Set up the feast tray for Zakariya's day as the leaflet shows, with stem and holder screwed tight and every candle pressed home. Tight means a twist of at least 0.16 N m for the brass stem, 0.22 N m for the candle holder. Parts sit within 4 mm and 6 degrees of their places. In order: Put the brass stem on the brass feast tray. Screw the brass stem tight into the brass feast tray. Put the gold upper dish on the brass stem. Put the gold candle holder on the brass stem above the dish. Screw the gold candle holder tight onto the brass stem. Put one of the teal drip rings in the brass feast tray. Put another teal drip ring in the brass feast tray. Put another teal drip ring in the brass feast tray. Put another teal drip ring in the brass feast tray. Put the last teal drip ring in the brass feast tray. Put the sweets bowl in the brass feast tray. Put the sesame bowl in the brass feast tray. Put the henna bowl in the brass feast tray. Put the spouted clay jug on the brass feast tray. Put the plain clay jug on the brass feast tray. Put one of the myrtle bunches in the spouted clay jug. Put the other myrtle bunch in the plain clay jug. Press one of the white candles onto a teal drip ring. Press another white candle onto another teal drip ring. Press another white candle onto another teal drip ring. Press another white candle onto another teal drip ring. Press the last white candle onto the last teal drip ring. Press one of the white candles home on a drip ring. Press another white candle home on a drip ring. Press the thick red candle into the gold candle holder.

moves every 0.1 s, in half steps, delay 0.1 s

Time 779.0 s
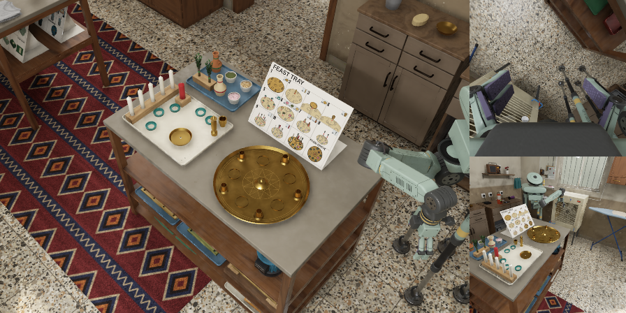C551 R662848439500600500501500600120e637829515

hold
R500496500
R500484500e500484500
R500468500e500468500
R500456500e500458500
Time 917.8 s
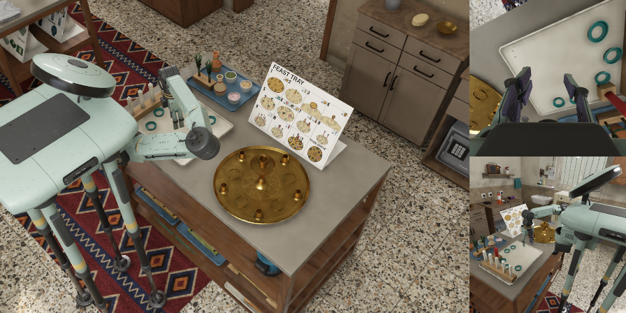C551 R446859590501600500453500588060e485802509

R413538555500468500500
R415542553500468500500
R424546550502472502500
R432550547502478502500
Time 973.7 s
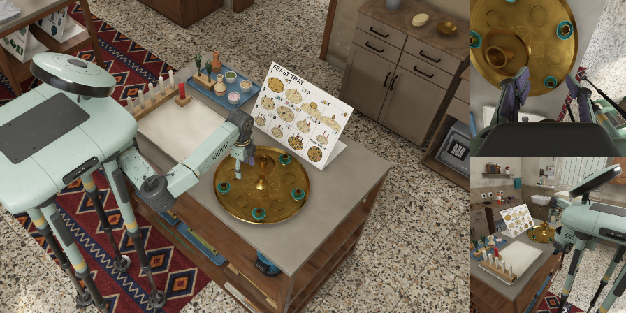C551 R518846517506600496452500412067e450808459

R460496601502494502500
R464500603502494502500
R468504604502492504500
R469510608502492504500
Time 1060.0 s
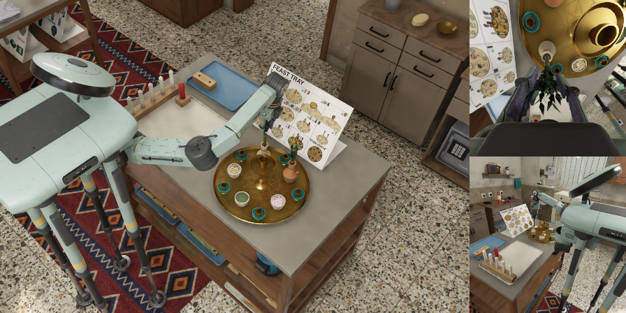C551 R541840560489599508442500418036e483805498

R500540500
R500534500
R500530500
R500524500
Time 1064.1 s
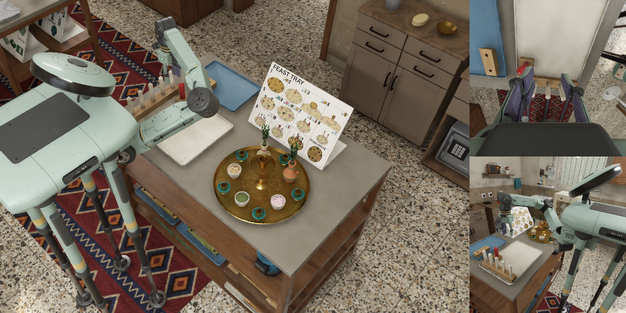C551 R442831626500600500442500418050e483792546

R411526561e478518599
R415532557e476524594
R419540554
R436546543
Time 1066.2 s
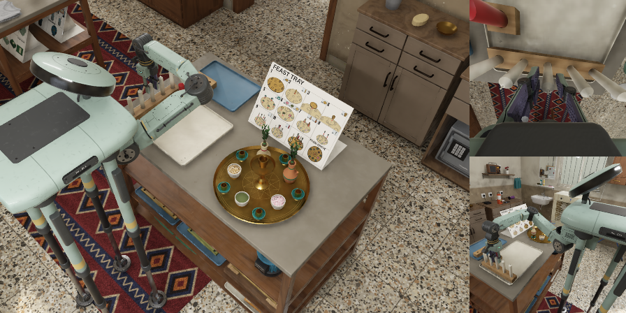C551 R416865644500600500442500418031e477806578

hold
hold
hold
R500500500500500500479
hold
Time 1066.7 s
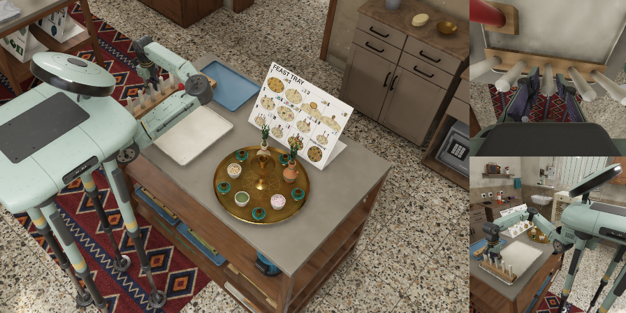C551 R416866644500600500442500418031e477807578

hold
hold
hold
hold
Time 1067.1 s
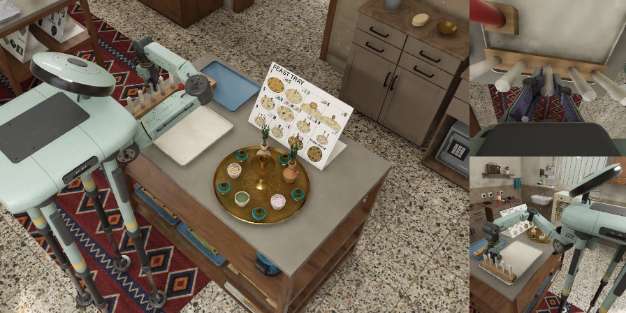C551 R416866644500600500442500418018e477807578

R500488500
R500468500
R500446500
R500430498
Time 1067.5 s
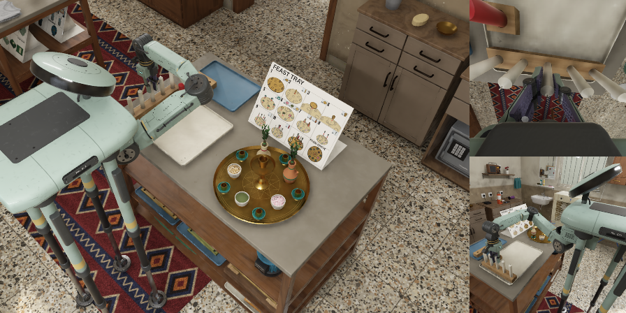C551 R416863645500600500442500418018e477805578

R505428490
R512436475
R524448452
R538460429
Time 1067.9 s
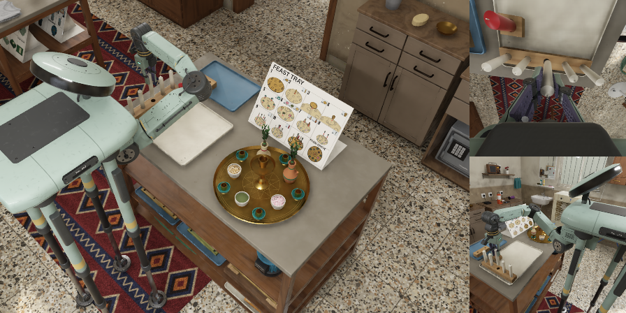C551 R417849642500600501442500418018e476799574

R547466412
R550470406
R554476406
R556478406
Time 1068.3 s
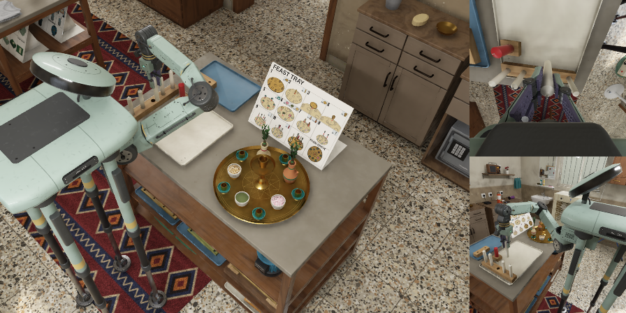C551 R426841624500600501442501418018e483797556

R558480404
R558482406
R560484408e507516390
R562486407e494508379
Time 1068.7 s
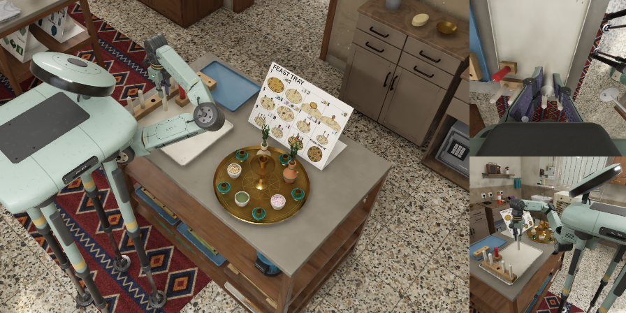C551 R438836604500600501442501418018e488802534

R564486409e480500374
R566486409e470500373
R565486411e454490372
R567488413e440486377
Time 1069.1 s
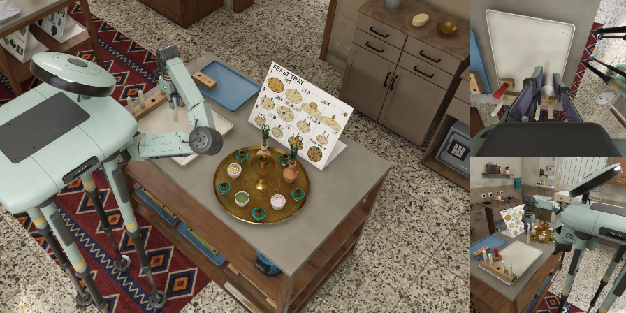C551 R451833585500600501442500418018e485803506

R569488413e433488388
R571488413498500498500e436496403
R573488416e433494414
R575488418e432492426
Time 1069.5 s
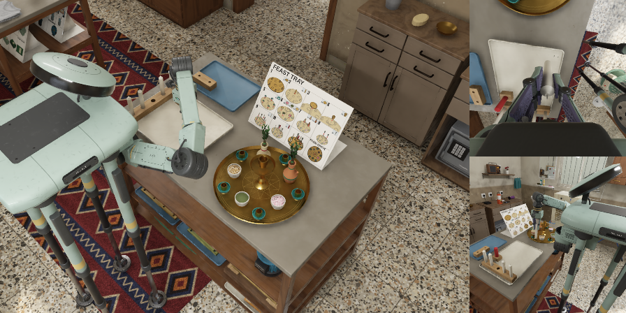C551 R466830566500600500442500418018e472802482

R577490420e435492439
R579490422e438486451
R580492424e453490464
R584492425e458486475
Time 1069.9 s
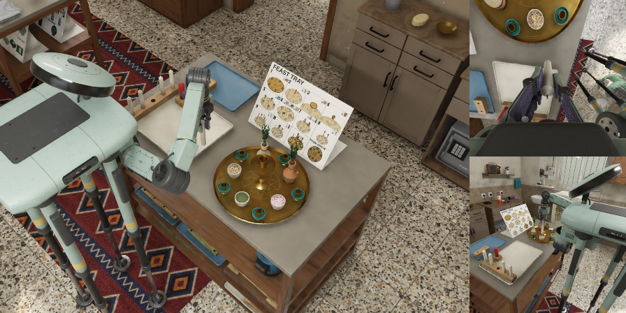C551 R482828549500600500442500418018e458800468

R586494427e473494484
R588494431e493506491
R592494435e506508498
R595496435e507498507
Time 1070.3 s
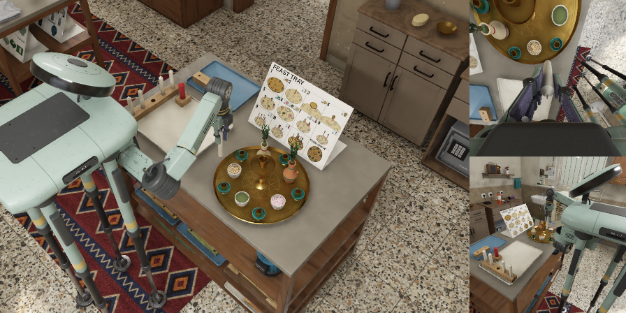C551 R500826533499600500442500418018e452799464

R595498441e515498513
R597500448e520492520
R600502452e530492528
R604504456e541498535
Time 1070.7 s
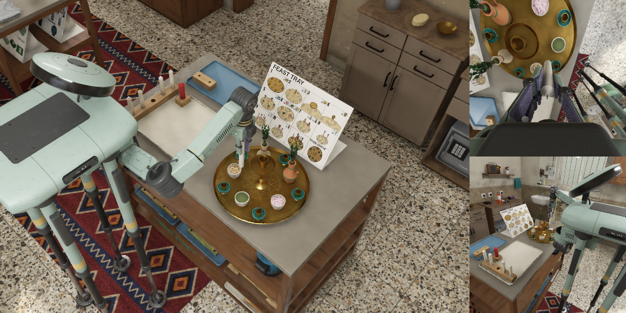C551 R520826520499600500442500418018e456799467

R605508464e551506544
R609514473e558508555
R610520481
R609524491
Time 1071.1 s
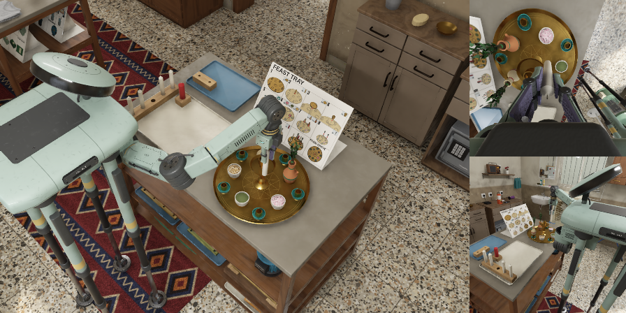C551 R542827511499600501442500418018e466800476

R606534501
R604548510
R589562517
R568576522
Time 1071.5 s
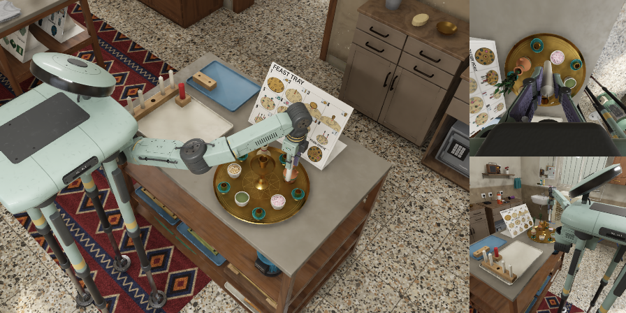C551 R564834510499600501442500418018e481804496

R545580518
R521574510
R508558505
R502540502
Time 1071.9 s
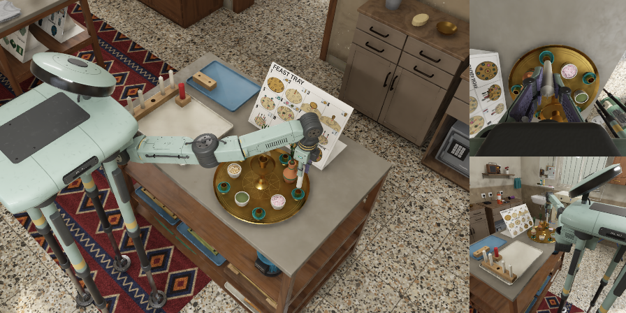C551 R574850513500600500442500418018e487811504

R500522502
R500508502
R500502502500498500500
hold
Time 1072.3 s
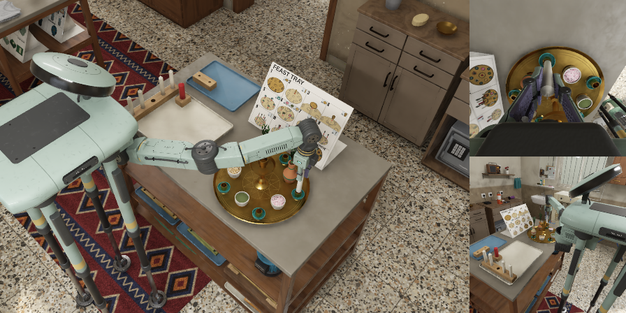C551 R574856513500600500442500418018e487814501

hold
hold
R500502502
R500504502
R500508502
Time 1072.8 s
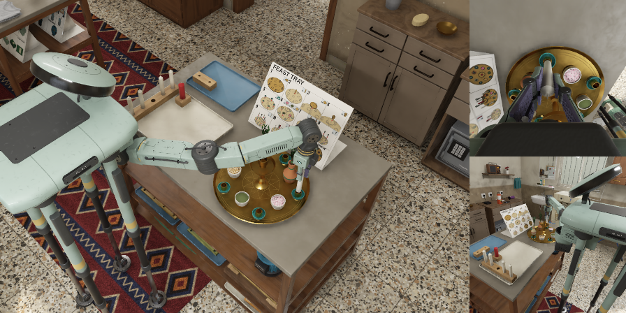C551 R574856514500600500443500418018e487814501

R500510500
R500510500
R500510500
R500512500
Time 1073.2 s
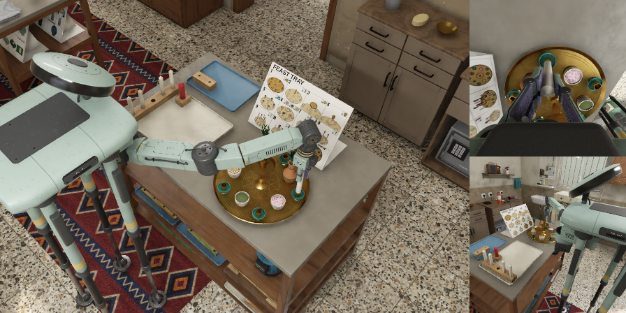C551 R574858514500600500443500418018e487815500

R500512500
R500512500
R500510500
R500510500
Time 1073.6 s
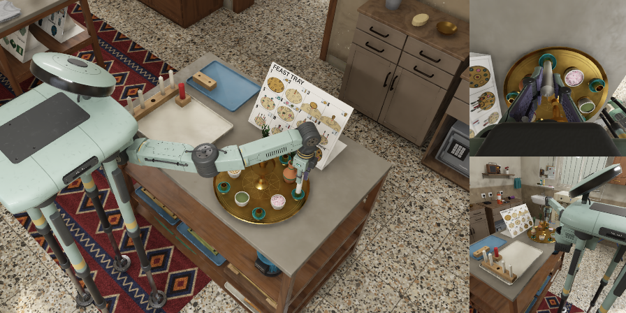C551 R574861514500600500443500418018e487817499

R500510500
R500512500
R500512500
R500512500
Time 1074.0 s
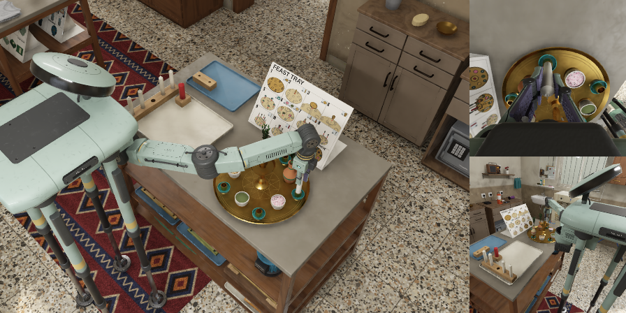C551 R574863514500600500443500418018e487818499

R500514500
R500518500
R500500500
hold
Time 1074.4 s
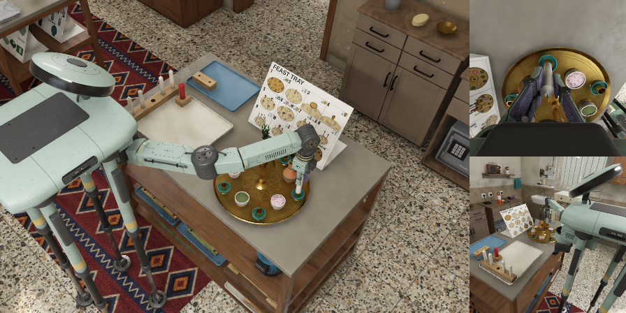C551 R574863514501600500443500418018e487818498

hold
hold
hold
hold
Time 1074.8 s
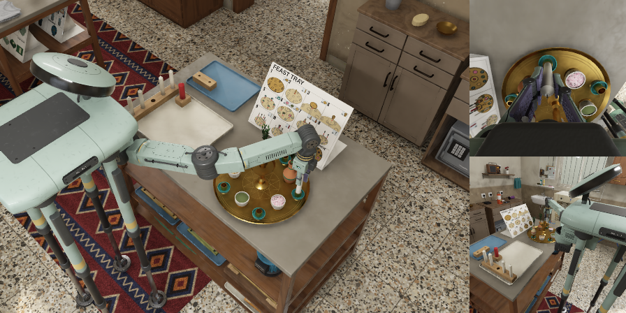C551 R574863514500600500443500418018e487818498

R500496500
hold
hold
R498496500500500500514
R498496500500500500513
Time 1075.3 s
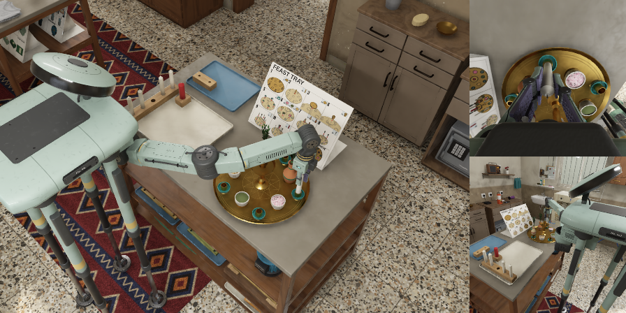C551 R575863514500600500443500418018e487818498

R500498500
hold
R500498500
R500478500
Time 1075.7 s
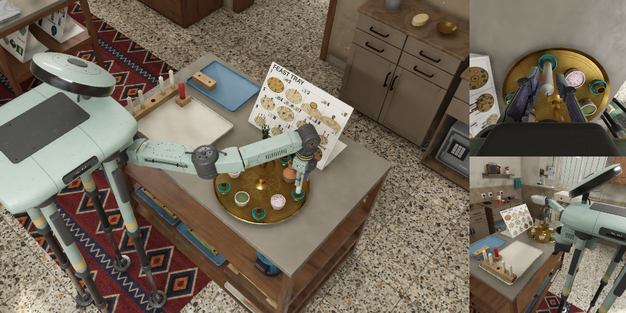C551 R574863514500600500443500418031e487818499

R500456500
R500436502
R498424500
R486428499
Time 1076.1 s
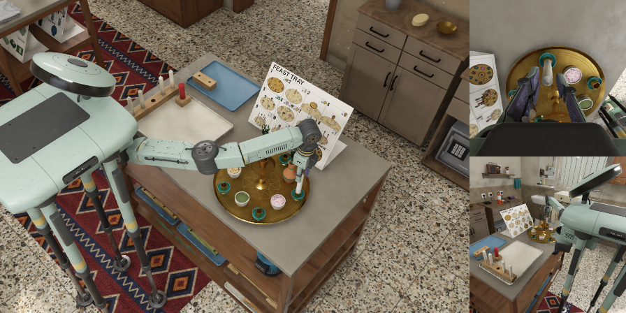C551 R574854514500600500443500418031e487814502

R470442498
R448458504
R425472512
R408478521
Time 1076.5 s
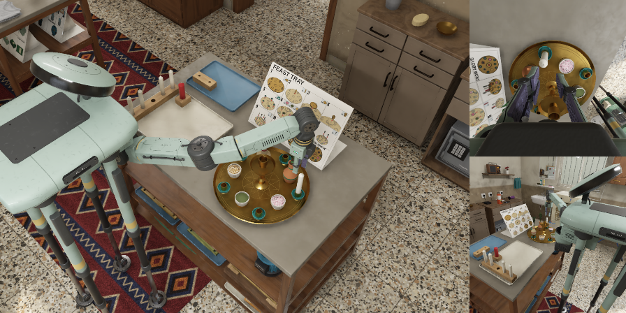C551 R568842514501600500443500418031e483807497

R399484532
R396488544
R400490550
R401492556
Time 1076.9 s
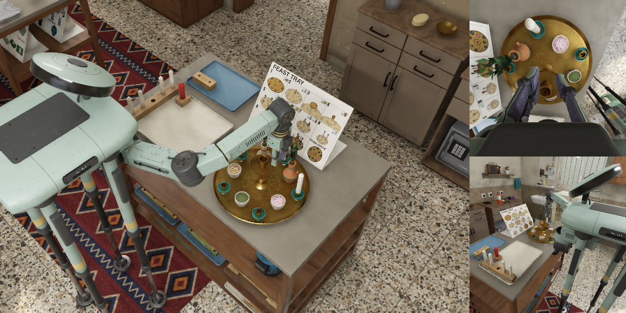C551 R548838520502600499443500418031e471804480

R405494561
R408494565
R408496569
R412496573
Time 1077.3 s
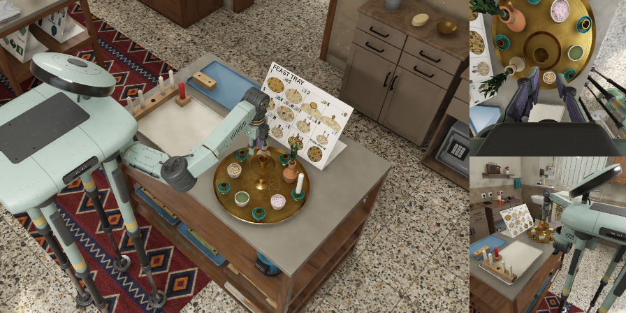C551 R527836533501600499443500418031e465802473

R412496575
R416496575
R415498579
R419498580e524496528
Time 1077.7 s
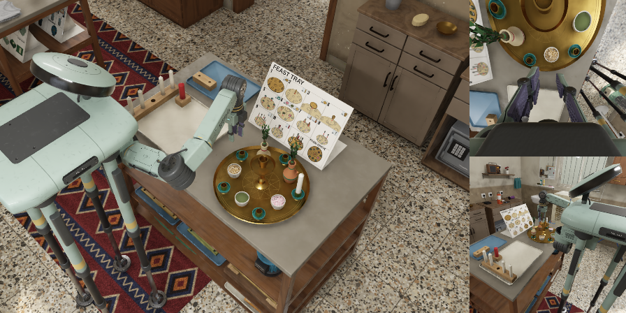C551 R509835549501600499443500418031e464799474

R421498582e533502537
R423498582e538504545
R423500584e544506556
R423500586e539494561
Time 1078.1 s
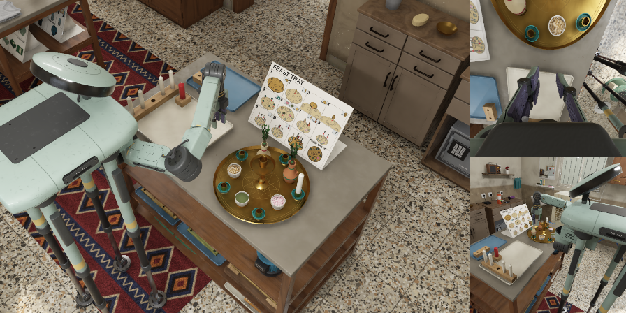C551 R492835566501600499443500418031e470798482

R425500586502500502500e529478567
R425498588e526474574
R427500590e537494587
R428502591e535494593
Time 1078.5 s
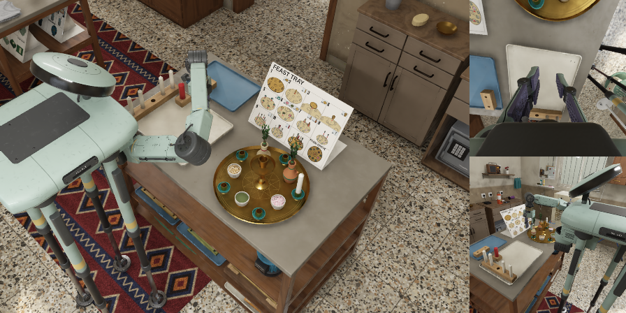C551 R476835584501600499443500418031e477794496

R430502591e532500601
R433502589e526502606
R433504589e523514612
R434504591e515512616
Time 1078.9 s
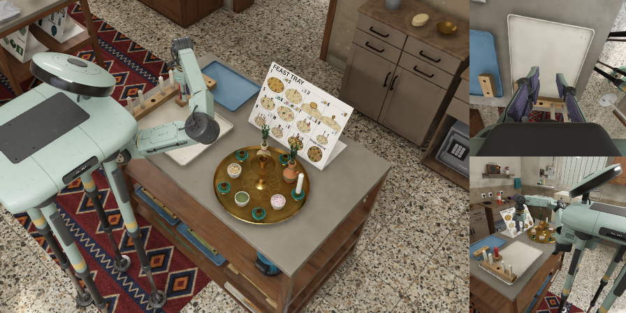C551 R461835603501600499443500418031e484793519

R434506593e499498612
R436506591e493506612
R434506593e489516617
R438510593
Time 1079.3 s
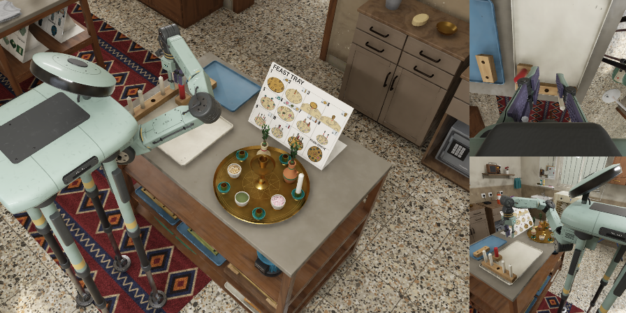C551 R446836623500600499443500418031e484794544

R440514594
R443516590
R447520588
R458528575
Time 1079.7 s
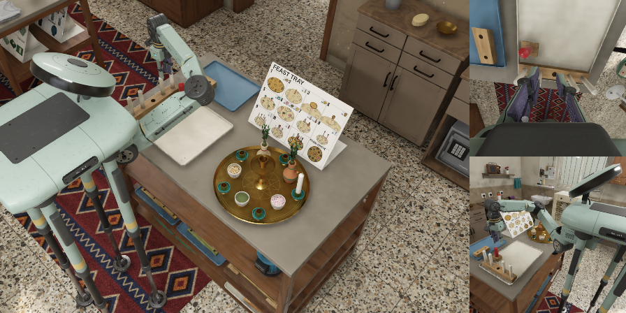C551 R433839643500600499443499418031e477795567

R467536558
R483536535
R495528514
R502518502
